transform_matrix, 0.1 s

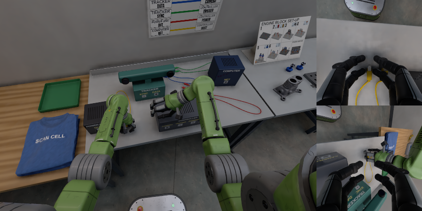R 499 -40 1048, 6 71 -71, -6 71 70, 27, tips 18 -21 146, 18 21 146, -18 21 146, -18 -21 146. L 522 130 866, 0 0 -100, -15 99 0, 18, tips 18 17 146, 18 -17 147, -18 -17 147, -18 16 147. Base. Head -6 55. Camera 105 -8 1671, 57 -6 -82, -11 -99 0
right matrix: -0.996 -0.064 0.057 0.499 -0.006 0.709 0.706 -0.040 -0.086 0.703 -0.706 1.048; gripper: 0.027; thumb: 0.018 -0.021 0.146; index: 0.018 0.021 0.146; middle: -0.018 0.021 0.146; ring: -0.018 -0.021 0.146
left matrix: -0.988 -0.154 0.002 0.522 -0.154 0.988 0.001 0.130 -0.002 0.001 -1.000 0.866; gripper: 0.018; thumb: 0.018 0.017 0.146; index: 0.018 -0.017 0.147; middle: -0.018 -0.017 0.147; ring: -0.018 0.016 0.147
base: 0.000 0.000 0.000
head: -0.106 0.958

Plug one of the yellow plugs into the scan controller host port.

right matrix: -0.996 -0.064 0.057 0.499 -0.006 0.709 0.706 -0.040 -0.085 0.703 -0.706 1.048
left matrix: -0.988 -0.154 0.002 0.522 -0.154 0.988 0.001 0.130 -0.002 0.001 -1.000 0.863; gripper: 0.019; ring: -0.018 0.017 0.147
head: -0.106 0.957
